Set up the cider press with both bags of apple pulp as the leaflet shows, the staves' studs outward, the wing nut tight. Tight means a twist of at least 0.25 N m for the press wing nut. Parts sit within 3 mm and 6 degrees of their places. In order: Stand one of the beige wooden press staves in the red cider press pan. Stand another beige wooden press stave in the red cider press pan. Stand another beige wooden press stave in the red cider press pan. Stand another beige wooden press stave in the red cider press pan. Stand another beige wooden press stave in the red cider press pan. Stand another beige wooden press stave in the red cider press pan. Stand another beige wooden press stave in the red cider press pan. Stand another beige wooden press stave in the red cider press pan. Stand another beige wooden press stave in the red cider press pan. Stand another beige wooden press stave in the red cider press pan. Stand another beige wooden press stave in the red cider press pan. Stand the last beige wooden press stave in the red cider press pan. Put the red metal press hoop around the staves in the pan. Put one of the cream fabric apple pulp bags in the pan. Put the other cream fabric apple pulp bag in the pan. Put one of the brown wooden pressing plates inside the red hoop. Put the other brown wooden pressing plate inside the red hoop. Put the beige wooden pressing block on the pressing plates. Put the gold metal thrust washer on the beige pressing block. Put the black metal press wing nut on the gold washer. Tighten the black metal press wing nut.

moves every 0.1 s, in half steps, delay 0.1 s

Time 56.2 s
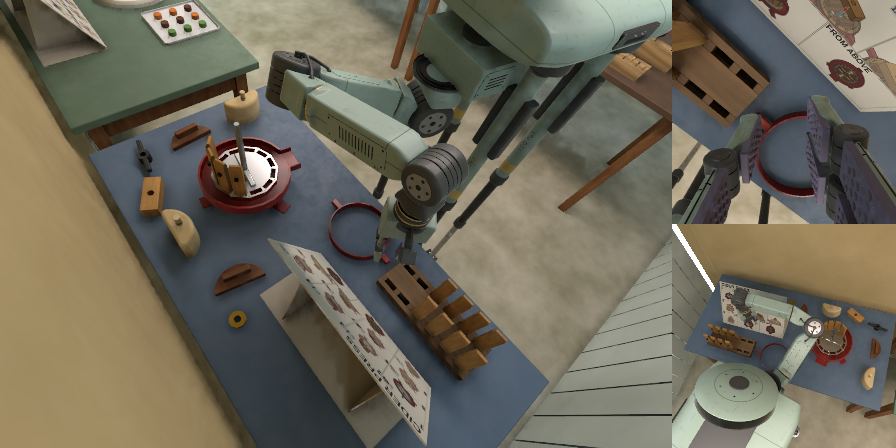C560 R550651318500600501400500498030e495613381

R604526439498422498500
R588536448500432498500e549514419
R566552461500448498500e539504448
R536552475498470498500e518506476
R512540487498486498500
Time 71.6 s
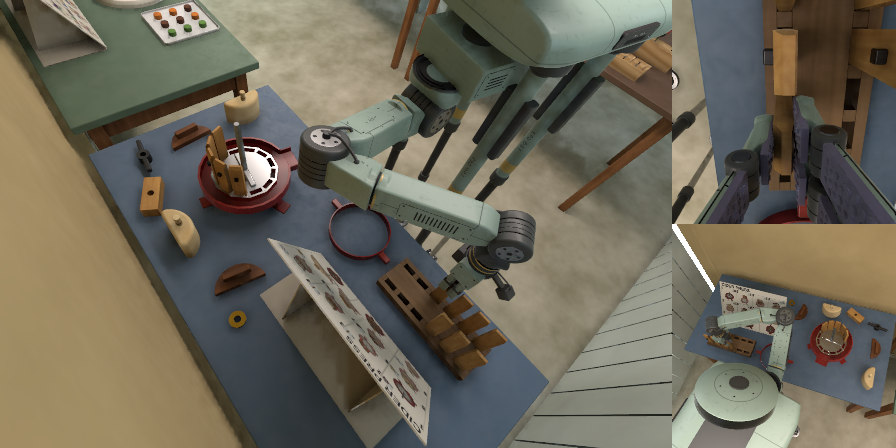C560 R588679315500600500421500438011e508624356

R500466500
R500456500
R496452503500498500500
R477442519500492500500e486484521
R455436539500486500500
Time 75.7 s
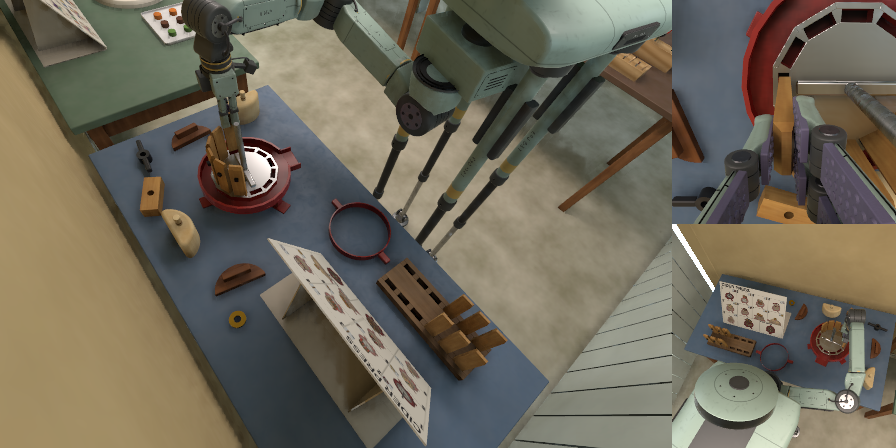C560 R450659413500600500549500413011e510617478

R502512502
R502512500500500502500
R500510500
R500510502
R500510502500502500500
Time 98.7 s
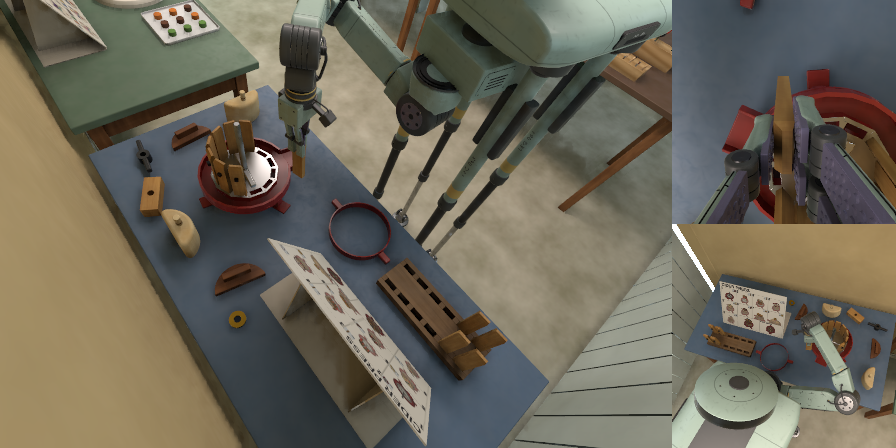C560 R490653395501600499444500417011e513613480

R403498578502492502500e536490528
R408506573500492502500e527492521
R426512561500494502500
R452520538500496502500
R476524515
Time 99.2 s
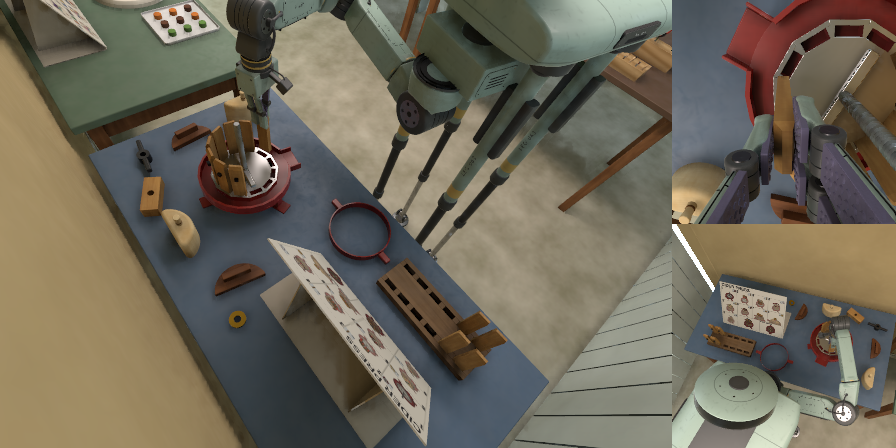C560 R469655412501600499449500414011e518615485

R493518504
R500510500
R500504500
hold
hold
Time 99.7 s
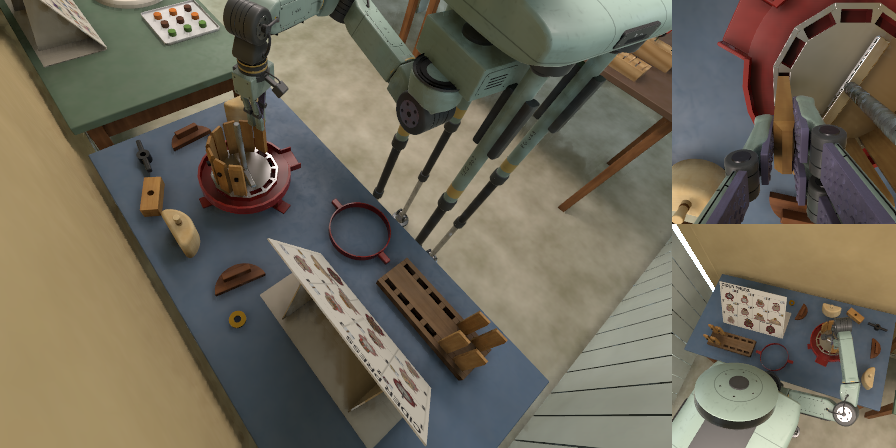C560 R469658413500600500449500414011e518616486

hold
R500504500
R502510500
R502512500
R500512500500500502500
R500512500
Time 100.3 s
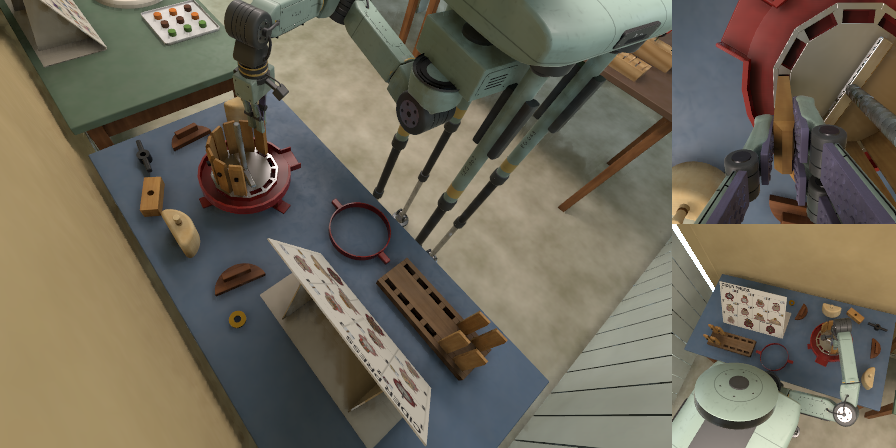C560 R469660413500600500449500414011e518617486

R500512500
R500510500
R500510500
R502512500
R502512500
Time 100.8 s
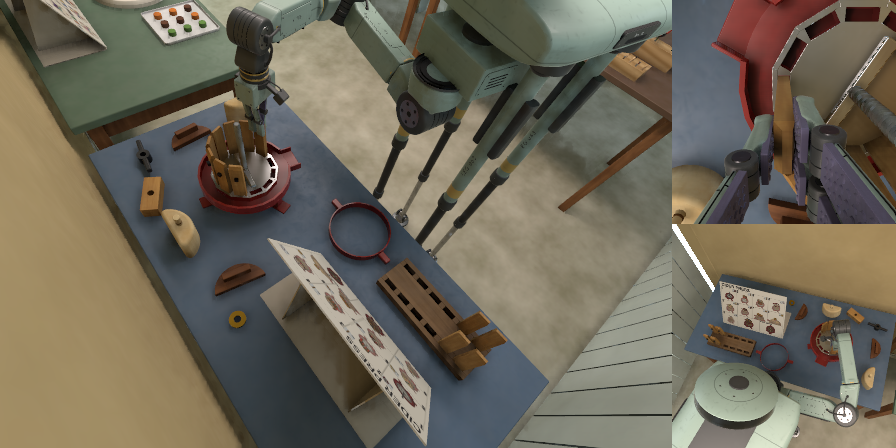C560 R469663413499600500449499414011e518619487

R500512500502500500500
R500512500
R500512500
R500508500
hold
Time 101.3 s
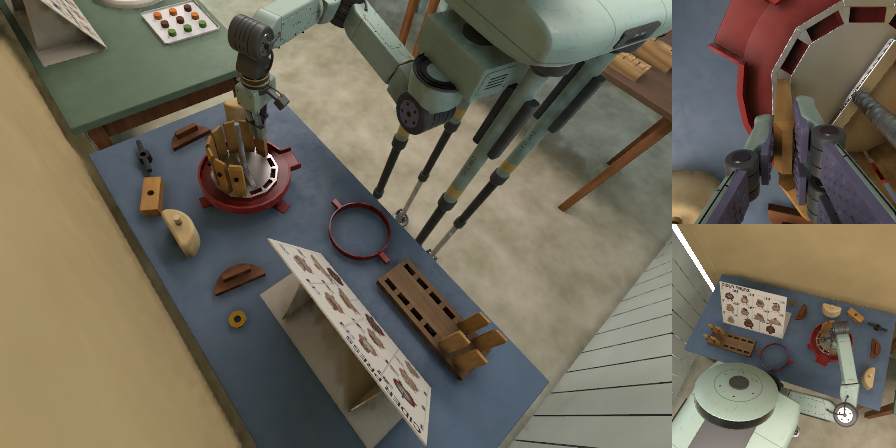C560 R469666413499600500449500414011e518620487

R500506500
hold
hold
R500500500
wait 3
R500500500500500500515
R500500500500500500514
hold
hold
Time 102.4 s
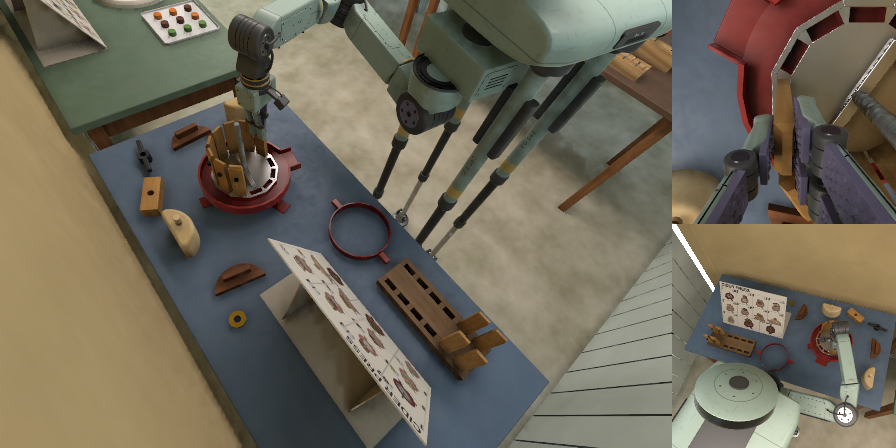C560 R469666413499600500449500414019e518620487

hold
hold
R500490500
R498468502
R502454500500500500505
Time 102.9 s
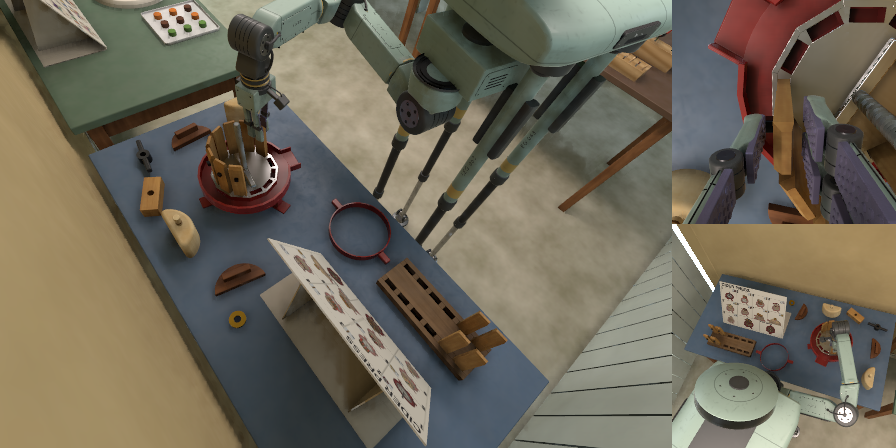C560 R469664413499600500449500414025e518618487

R508452490
R523460473500502500500
R547472450500504500500
R572484429500506500500
R583494414500508498500
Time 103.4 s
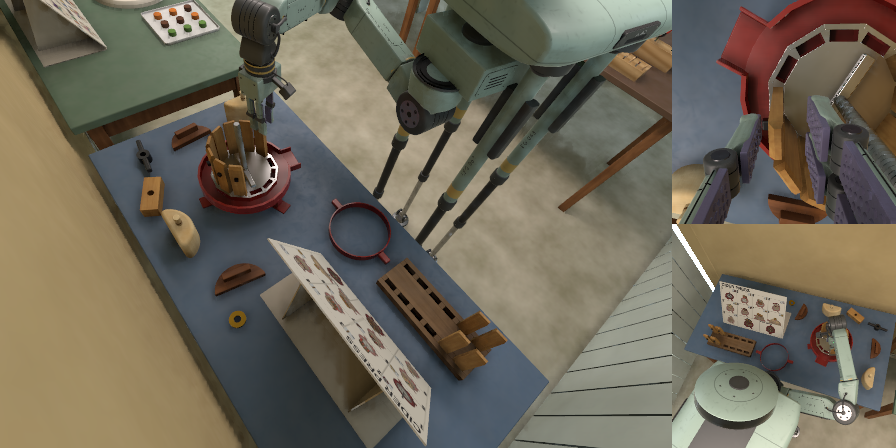C560 R476653405499600500447500415030e517611482

R588498407500508498500
R587500405500506498500
R587502405498506498500e453480436
R585506406498508498500e442496424
R587508403498508498500e435504409
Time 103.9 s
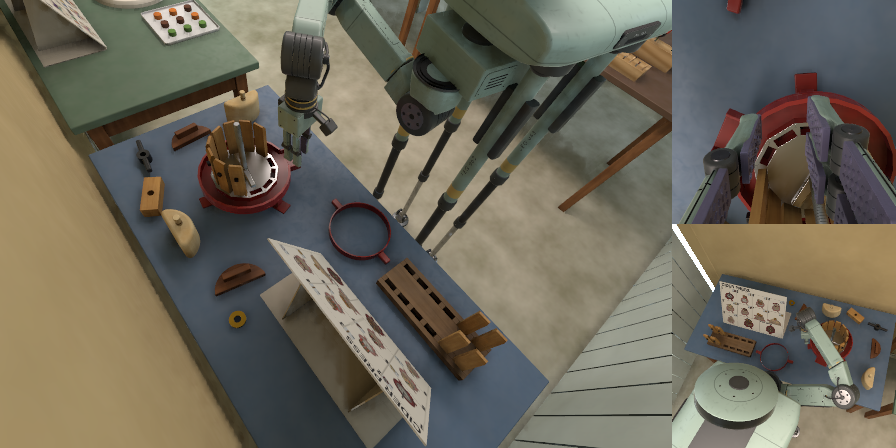C560 R500653379499600501442500419030e505604466

R587506405500508498500e432510395
R586502408500508498500e445500388
R584502408498508498500e454500381
R586504408498508498500e462502371
R588508407498508498500e469512361
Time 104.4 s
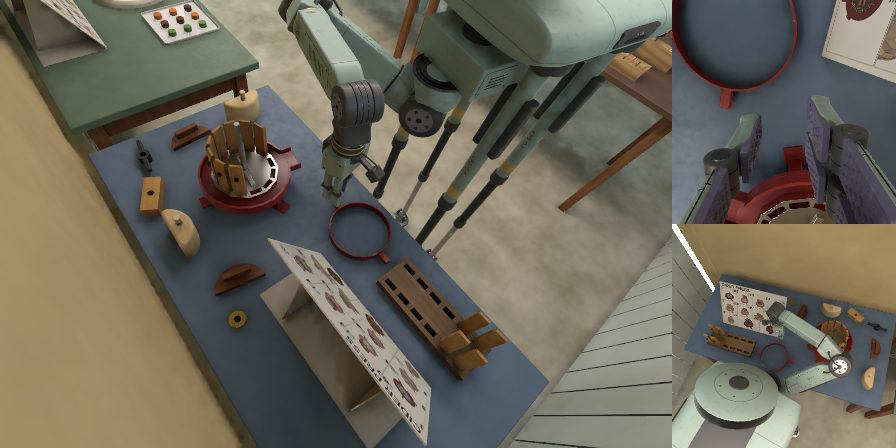C560 R523654354499600501435500424030e492603434

R588510409498508498500e480518355
R588508407498506498500e494516354
R590506407498506498500e513500359
R588504409498508500500e522510363
R587504412498508500500e534510371
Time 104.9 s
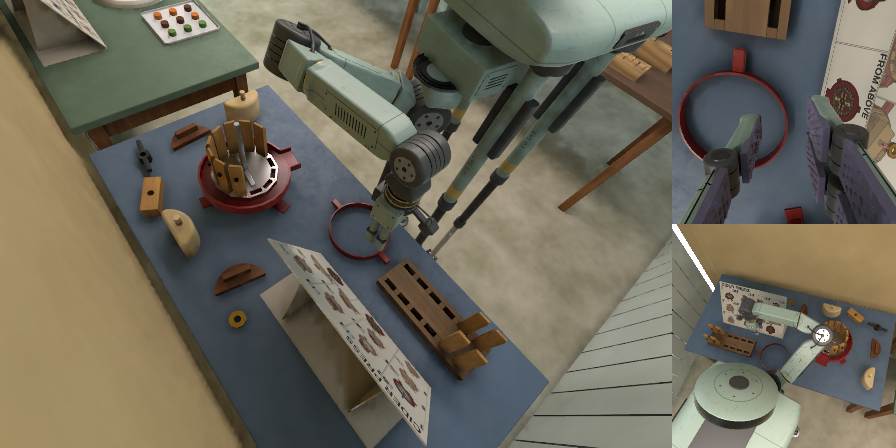C560 R547656329499600501430500428030e492606395

R588506407498508498500e549496378
R586504408498508498500
R587504405498508498500e563512386
R585508404498508500500e568528389
R583514406498506500500e574522402
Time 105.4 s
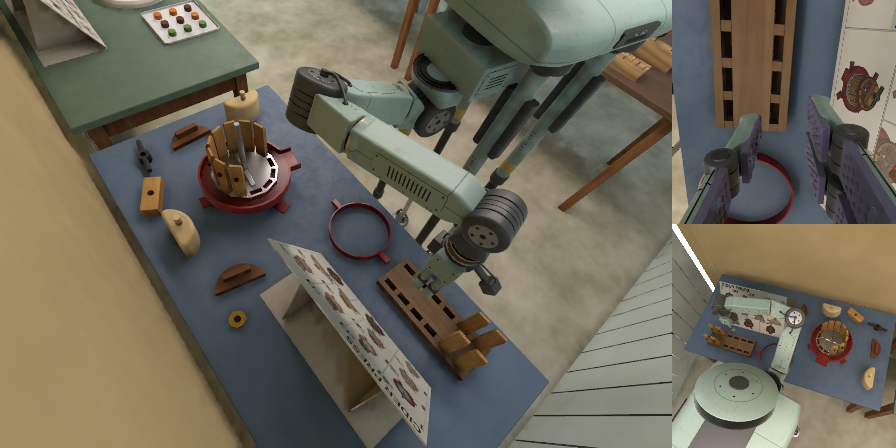C560 R569657307500600501426501433030e505606369

R579516413498506498500
R569522427496506499500
R550528445496504501500
R527530470498502500500
R508524488
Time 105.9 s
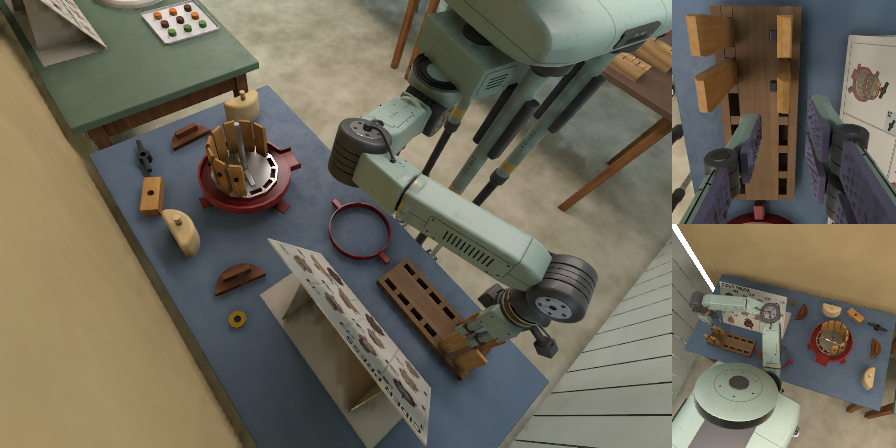C560 R589662286500600501422500437030e524611347

R499516496
R498508498
hold
hold
hold
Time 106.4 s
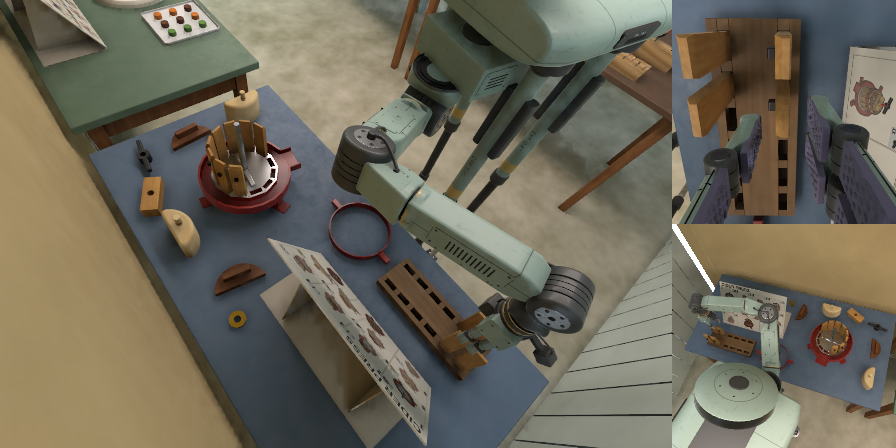C560 R590666284500600500422500438030e524612346

hold
R500502500
R500504500
hold
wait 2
R499518504
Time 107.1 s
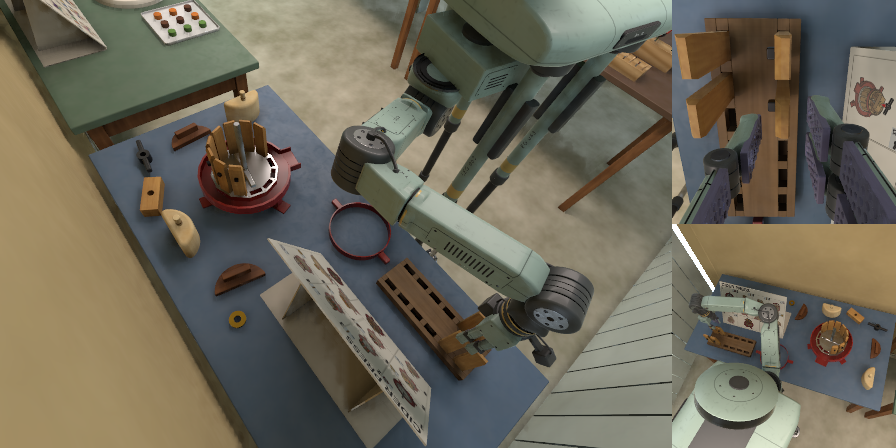C560 R590667285500600500422500438030e524613346

R497536507500502500500
R497546505
R498546502
R498536502
R498522500
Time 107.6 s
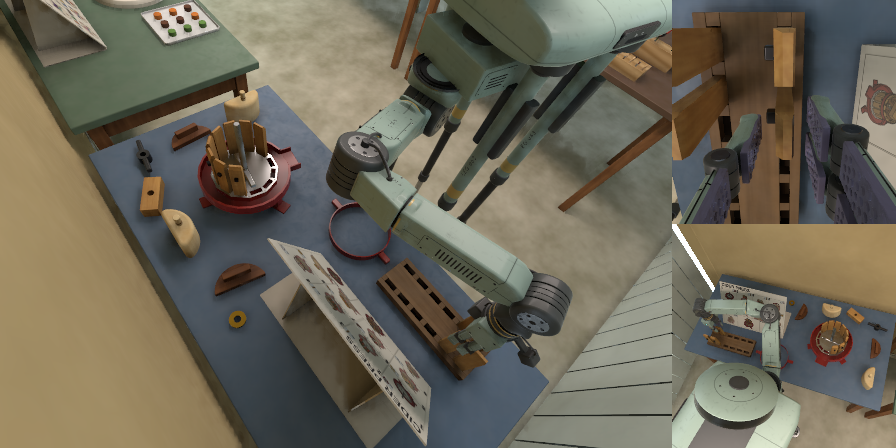C560 R589677286500600500421500438030e522617346

R500510500
R500506500498500498470
R500504500
R500502500500500500500
hold
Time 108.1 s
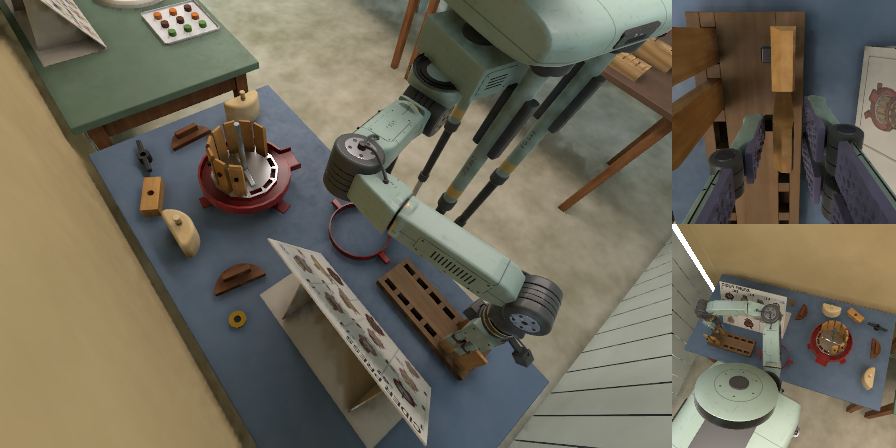C560 R589679286500600499421500438022e521618346

hold
hold
hold
hold
R500496500
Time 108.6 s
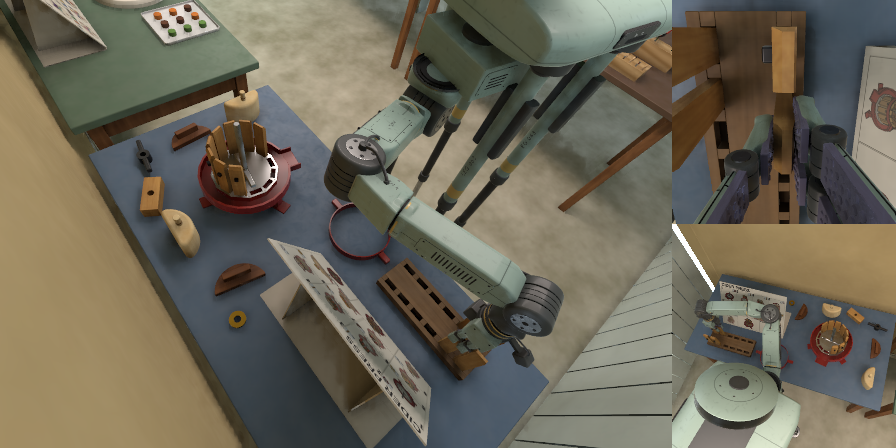C560 R589679286500600500421500438011e522618346

R500480500
R500464500
R498454502
R491452508
R470458532500502500500
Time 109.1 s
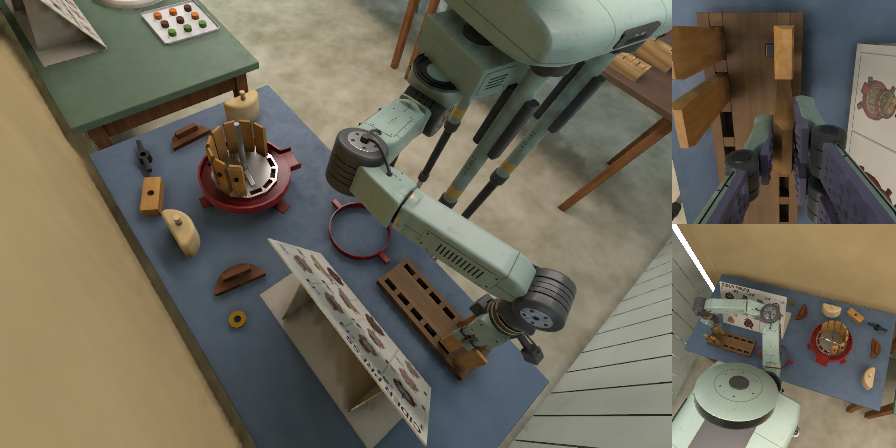C560 R588670286500600499421500438011e522614348

R444464558
R425472576502504500500
R421480585
R414482592502504500500
R411484595e425504606
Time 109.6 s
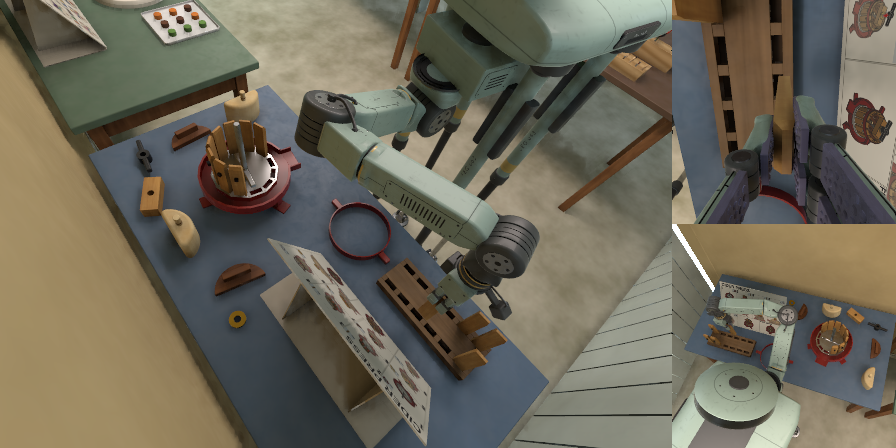C560 R572663304500600499420500440011e507610363

R408486600502504502500e431510614
R406490600
R405492598502504500500
R409494595504504499500
R409492595
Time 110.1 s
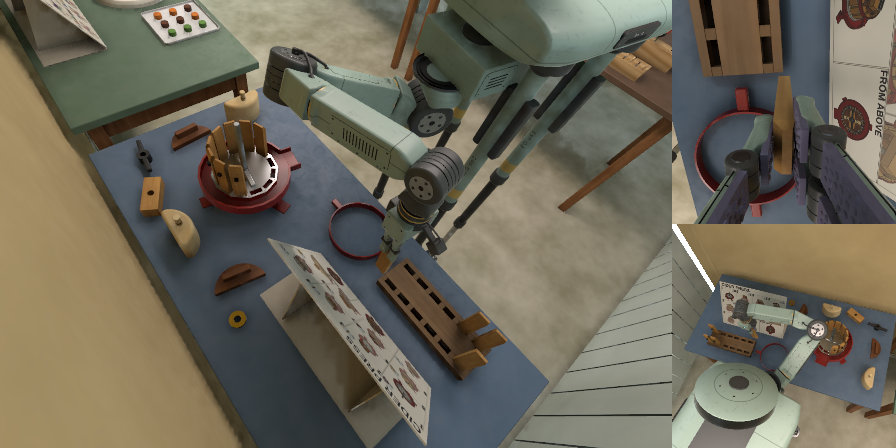C560 R544659333501600499418500443011e487613403

R409490595502504502500e487510641
R407488598e502500655
R405488598502504500500e520492655
R407490596e532498642
R408492592502504502500e542496632
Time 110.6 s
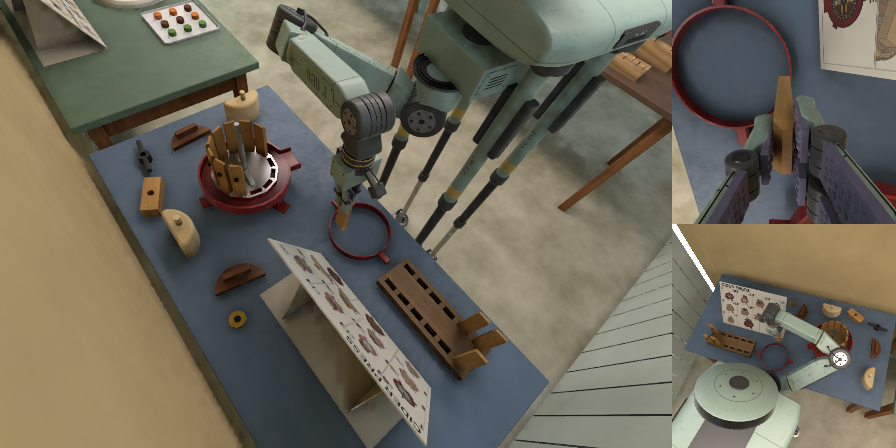C560 R519657359501600499416500446011e490615443

R408492592e553494622
R408490592502504500500e563482614
R408488593500504500500e564492597
R407488598500504502500e568486588
R409490595e561494572
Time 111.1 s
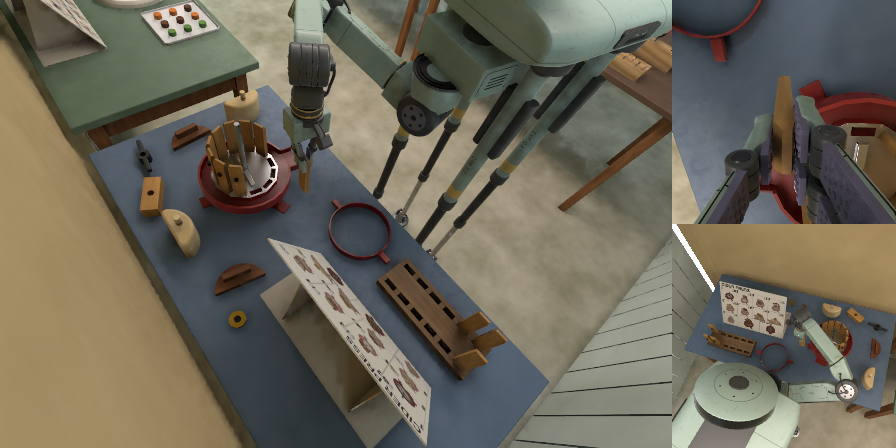C560 R494654385501600499414500449011e506613473

R414494590502502502500e553492553
R422504581502504502500e547488540
R436512568e532500530
R461520542e514512518
R482524520
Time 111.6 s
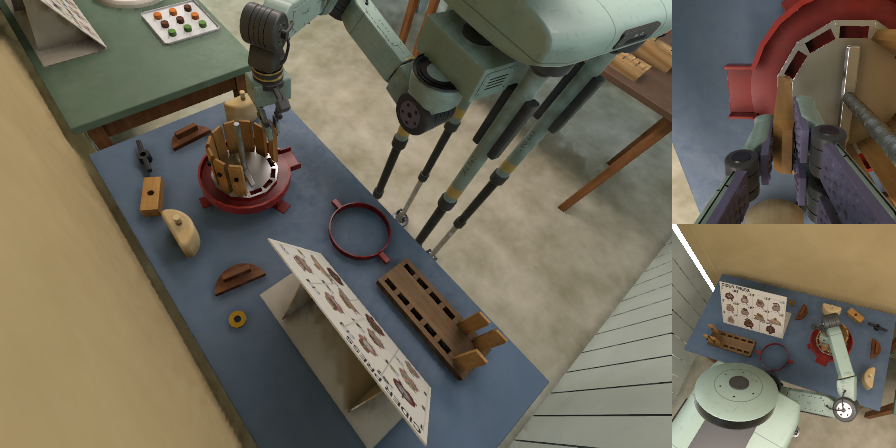C560 R476656405500600500413500451011e517613483

R493518505
R498510500
hold
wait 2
R500502498
R500506500
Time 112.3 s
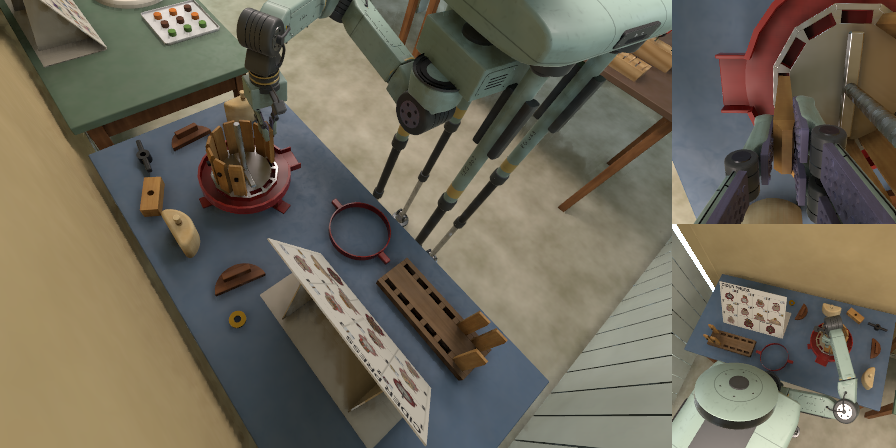C560 R475658405500600500413500451011e516615484

R500510500
R500512500
R500512500
R500510500
R500510500
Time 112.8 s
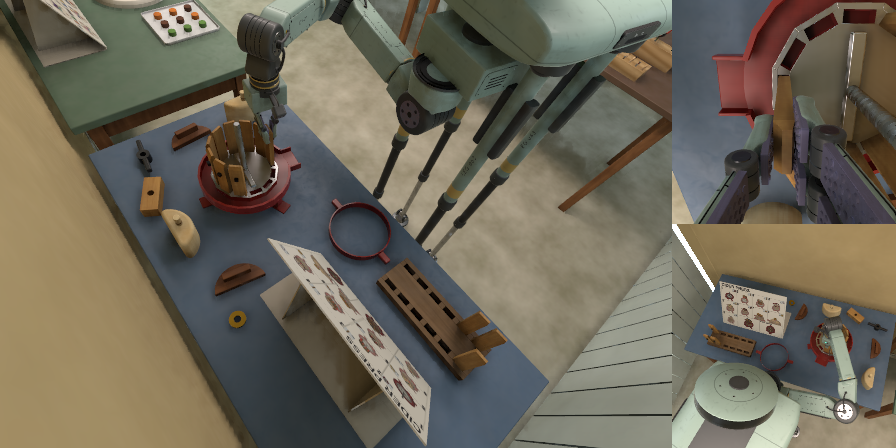C560 R475661405500600500413500451011e516616484

R500510500
R500510500
R500512498
R500512500
R500510500
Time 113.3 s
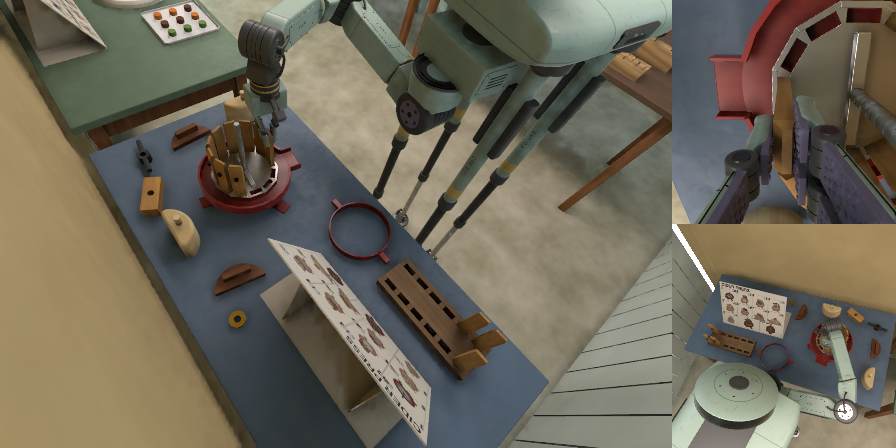C560 R475664405500600500413500451011e516618485

R500510500
R500510500
R500506500
hold
hold
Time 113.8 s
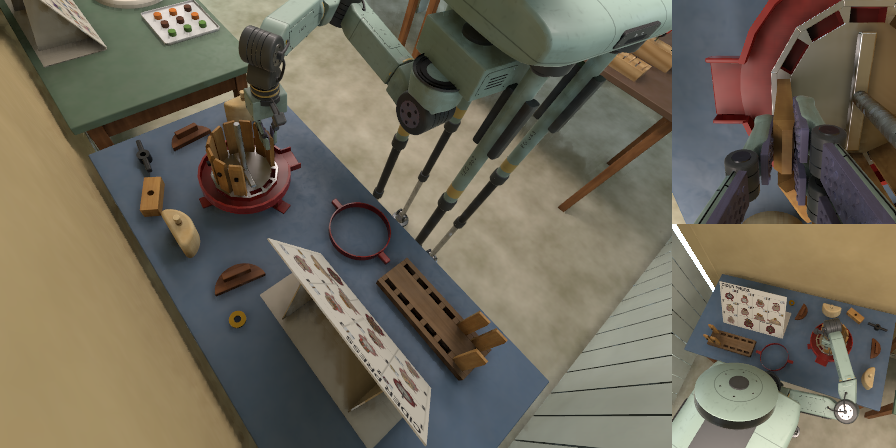C560 R475666405500600500413500451011e516618485

R500502500500502500515
R500502500502500500514
hold
R500500500500500500500
R500492500
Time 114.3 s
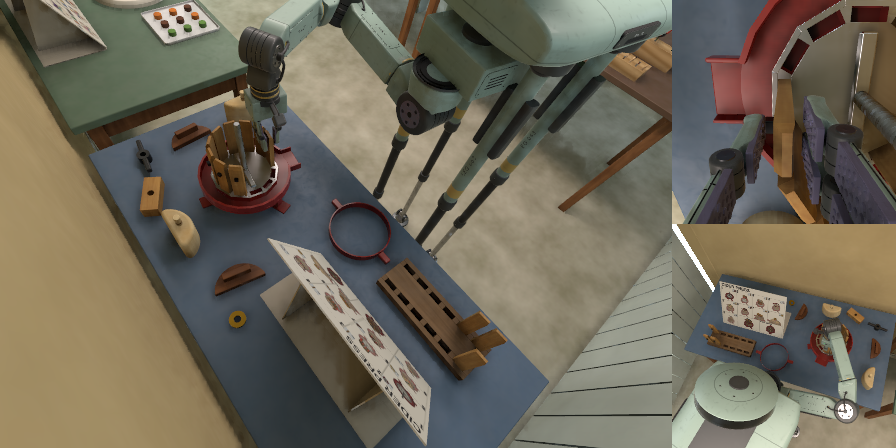C560 R475667405500600501413501451025e516618485

R500468500
R502448498500500500505
R511446492
R526456478
R552474453500498500500
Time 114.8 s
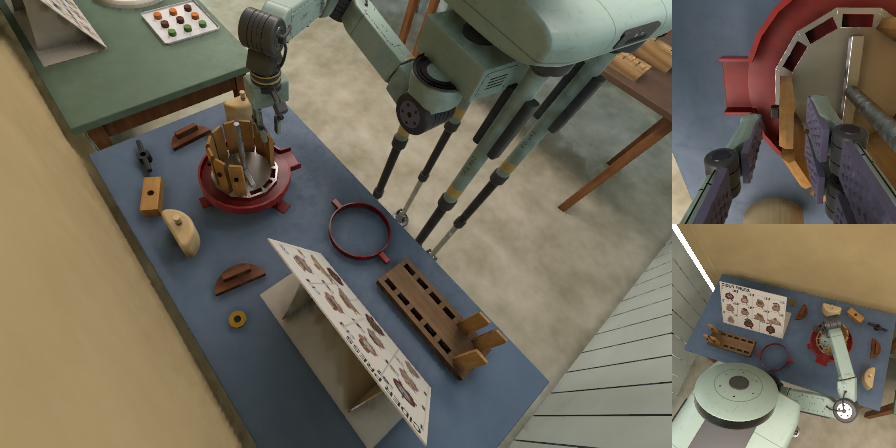C560 R478655403500600501413500451030e516612483

R578486432
R594494420500496498500
R601500415500496498500
R598502416e459476439
R599504415498496498500e449488428
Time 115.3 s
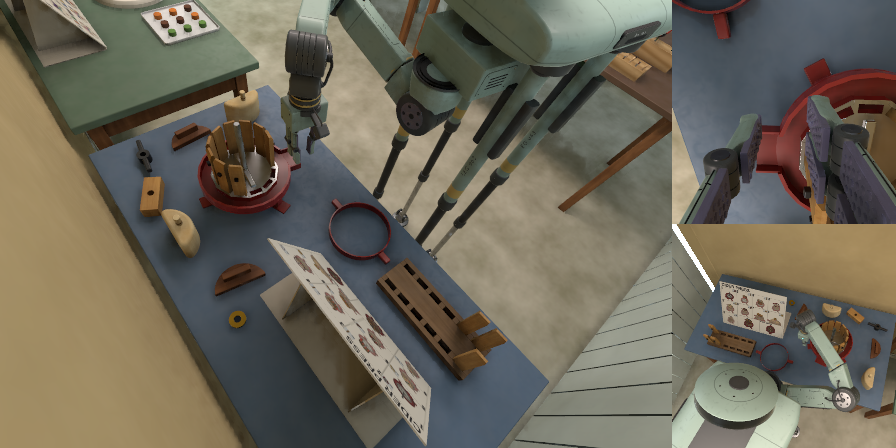C560 R500653384500600501414500449030e511606474

R599502415e440498414
R598502416500496498500e439498398
R597504414500496498500e438504380
R601506413498496498500e440514359
R601506415498496498500e457510354
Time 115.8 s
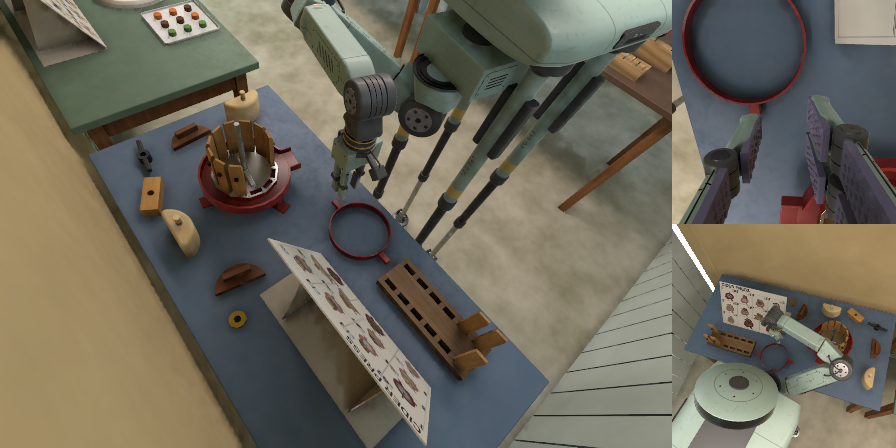C560 R530654359500600501416500445030e493604440

R598506419e473508350
R601506415498498498500e487512340
R603508412498496498500e505508338
R601510413e522510343
R601508415498496498500e536512350
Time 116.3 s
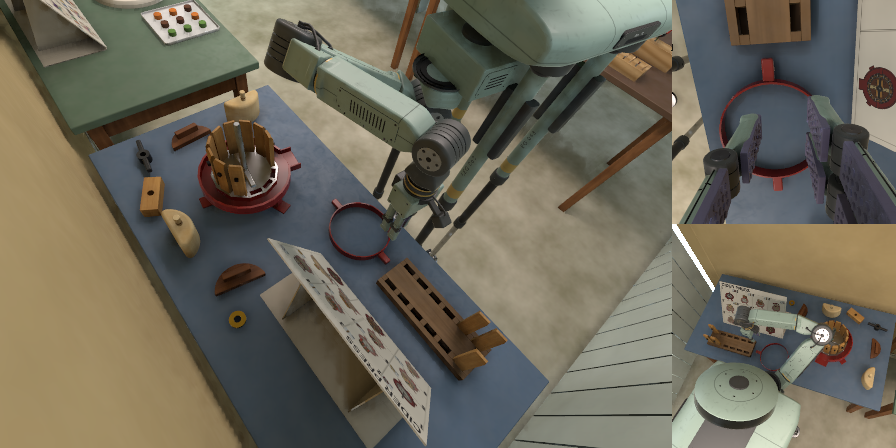C560 R557656336500600501418500443030e492605397

R599510415498496498500e549502368
R597510414498496498500e561504374
R597508414e567522375
R597508414498496498500e575520385
R599510413e586508399
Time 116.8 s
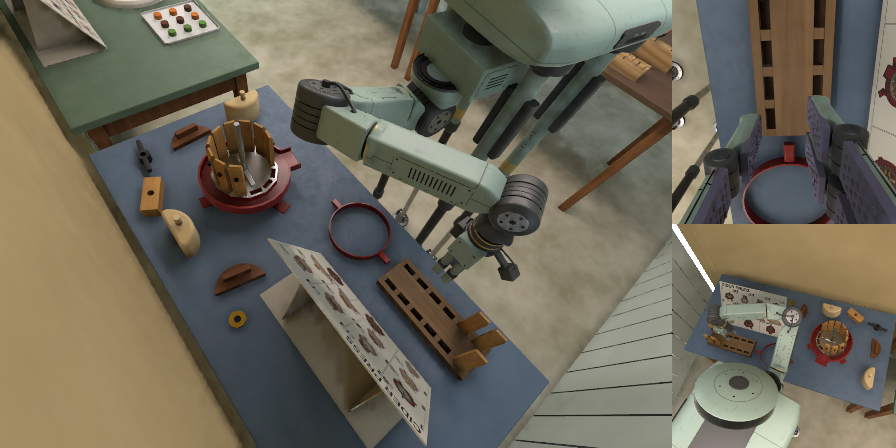C560 R584658313500600501420501440030e509608362

R596514416498496500500
R582522429
R561528445
R534530467
R511526486
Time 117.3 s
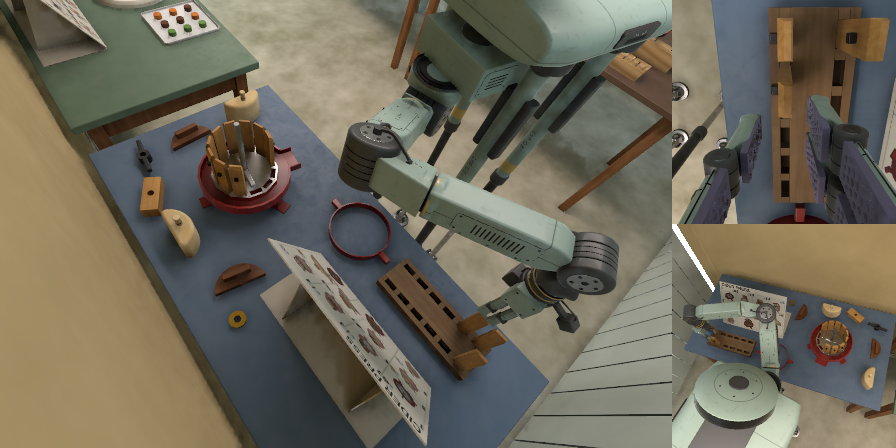C560 R604664297500600501421500438030e528610345

R501516494498500498500
R500508498
R498504498
hold
hold
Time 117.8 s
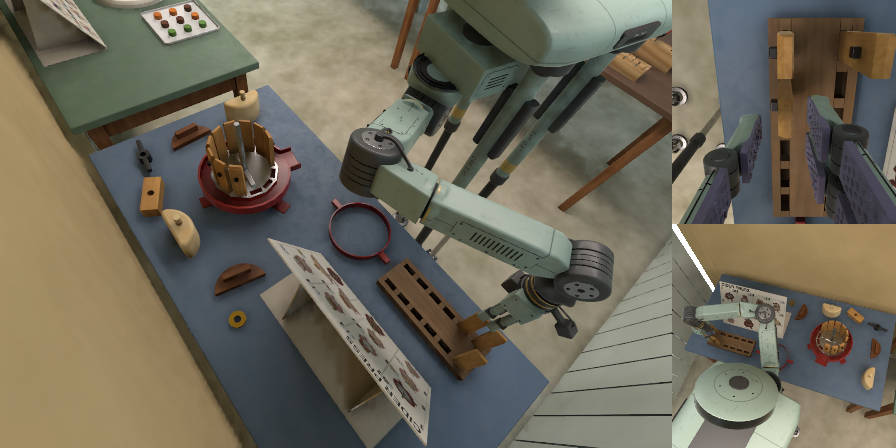C560 R604667296500600500421500438030e528612345

hold
R498518502
R496536503
R496546503
R498544500
R500534500498498500500
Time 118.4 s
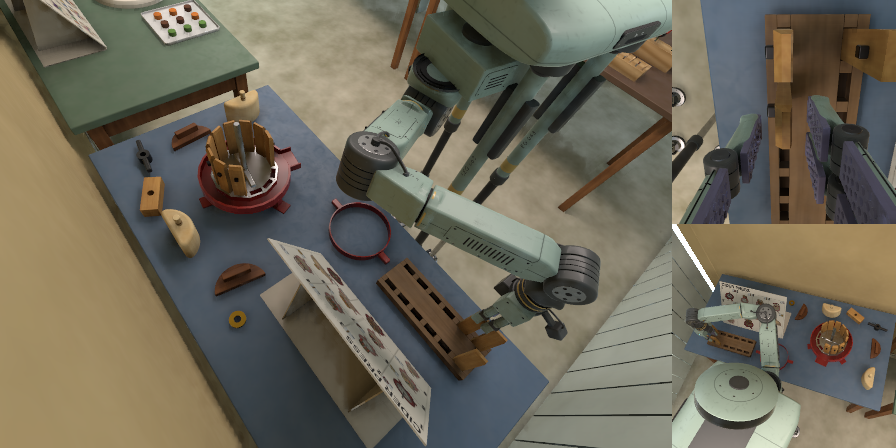C560 R603674296500600500421500438030e526615344

R500522500
R500512500500500500500
R500506500500500500470
R500502500500500500500
hold
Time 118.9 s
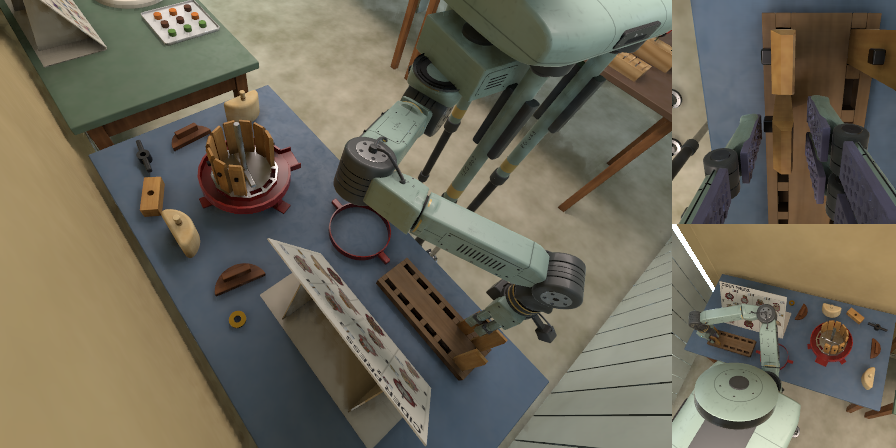C560 R603679296500600500422500438027e526617344

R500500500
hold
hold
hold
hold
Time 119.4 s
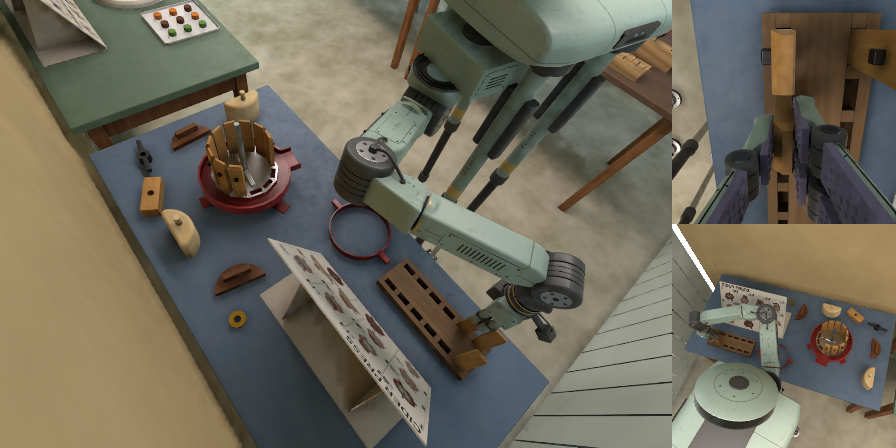C560 R603679296500600500422500438011e526617344

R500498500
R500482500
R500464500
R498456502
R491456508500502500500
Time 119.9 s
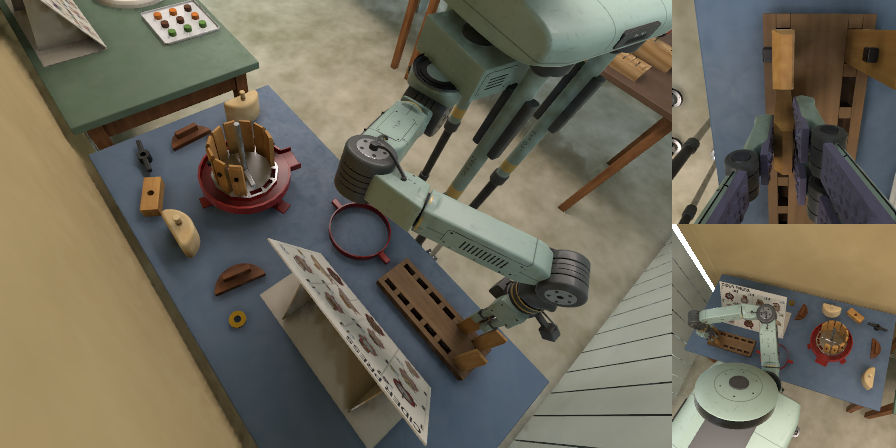C560 R603674296500600500422500438012e526614345

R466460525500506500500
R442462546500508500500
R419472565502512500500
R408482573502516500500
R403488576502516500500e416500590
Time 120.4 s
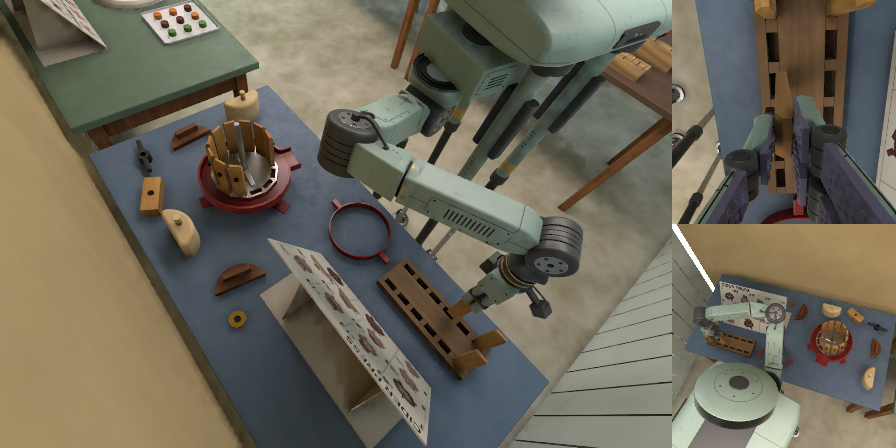C560 R589664308500600499417500444012e510609360

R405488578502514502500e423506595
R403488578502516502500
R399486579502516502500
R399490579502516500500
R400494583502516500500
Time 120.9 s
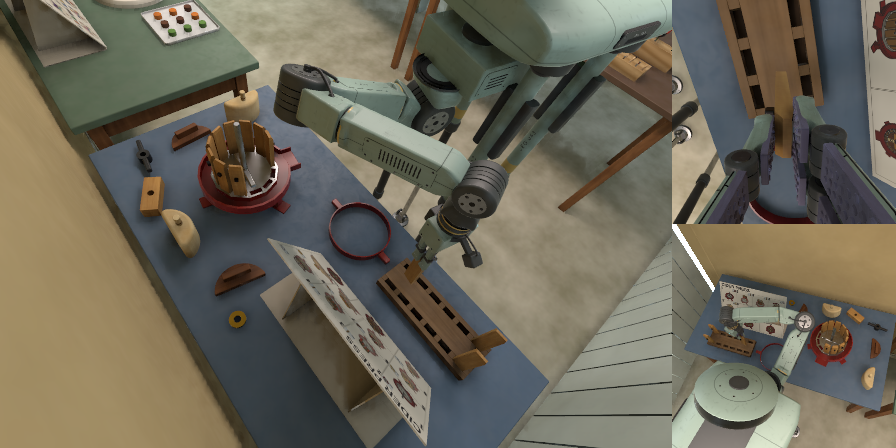C560 R565661327500600499410499456011e494610384

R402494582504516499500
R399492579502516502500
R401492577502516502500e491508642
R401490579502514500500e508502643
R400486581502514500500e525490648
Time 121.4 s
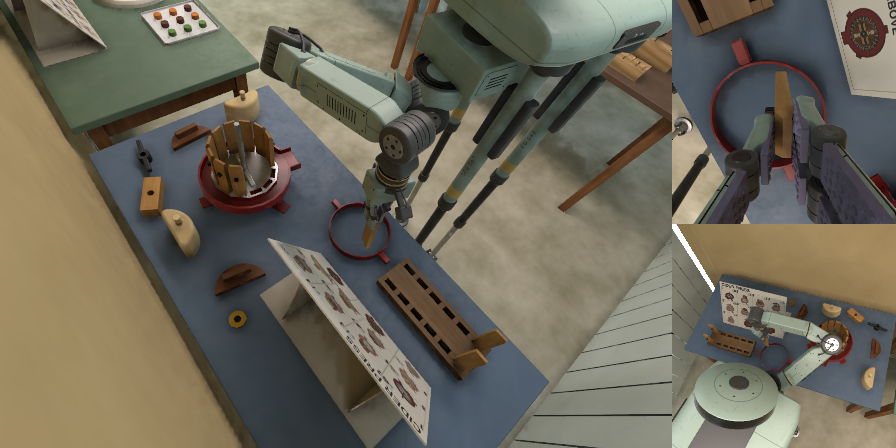C560 R535659351500600499404500471011e486615429

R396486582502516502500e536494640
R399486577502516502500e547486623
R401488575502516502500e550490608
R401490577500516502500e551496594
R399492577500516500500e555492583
